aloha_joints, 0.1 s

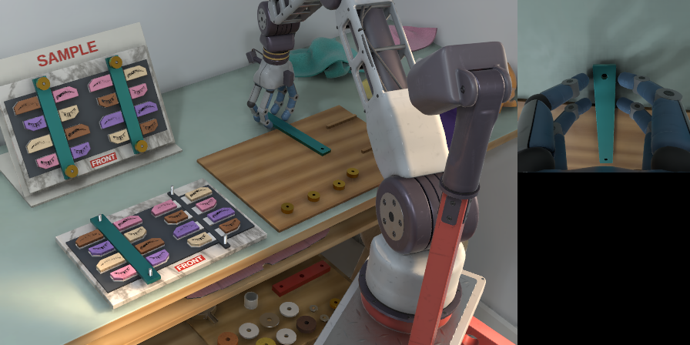R joints 43 48 83 0 48 67, 772 -440 23, 0 0 -100, -33 -95 0, 35, tips 18 -25 146, 18 26 146, -18 25 146, -18 -25 147. Torso joints 383. Base. Camera 94 1056 1051, 34 -73 -59, -89 -46 5
[0.742, 0.845, 1.452, 0.002, 0.846, 1.161, 0.28, 0.018, -0.025, 0.146, 0.018, 0.026, 0.146, -0.018, 0.025, 0.146, -0.018, -0.025, 0.147, 0.383, 0.000, 0.000, 0.000]

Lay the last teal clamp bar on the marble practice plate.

[0.742, 0.852, 1.454, 0.002, 0.836, 1.160, 0.21, 0.018, -0.021, 0.146, 0.018, 0.022, 0.146, -0.018, 0.022, 0.146, -0.018, -0.021, 0.147, 0.383, 0.000, 0.000, 0.000]
